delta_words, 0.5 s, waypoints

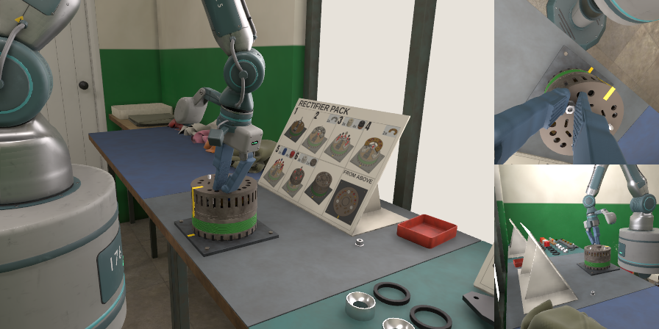R -53 267 787, -20 96 17, -72 -26 64, 12. Camera 399, 0 27 96, 100 0 0

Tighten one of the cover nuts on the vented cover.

R away 4 cw 21 close 3
